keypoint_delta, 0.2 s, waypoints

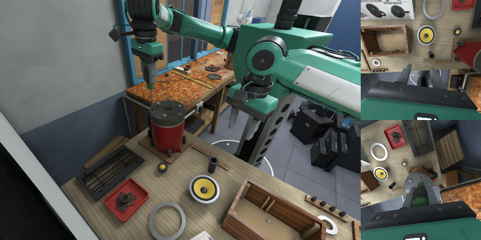R -101 236 543, 0 100 0, -70 0 72, 29. L 186 305 359, 0 100 0, -63 0 78, 50. Base. Camera 602, 2 61 79, 100 -4 0

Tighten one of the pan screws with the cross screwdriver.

R501504500479500521520500479 L500500500 B500500500
